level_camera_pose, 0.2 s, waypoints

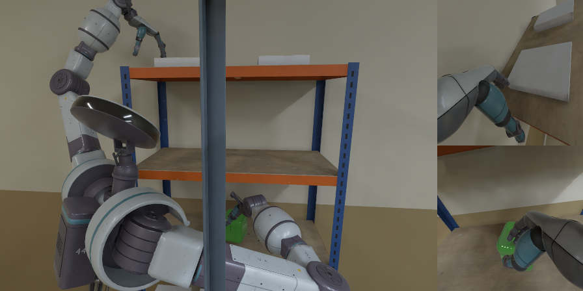R 53 633 1184, -57 78 26, 38 -3 92, 40, tips 21 27 153, 30 88 154, 5 89 154. L -330 -173 1310, 0 100 0, -79 0 -62, 119, tips 21 14 152, 30 -130 154, 6 -130 154. Camera 1705, 0 21 98, 100 1 0
R513658546443578526538497592040t500500500i500500500m500500500 L417457578500600500421500438119t500500500i500500500m500500500

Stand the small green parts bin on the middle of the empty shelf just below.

R514652544442576530539493592041 L417457577
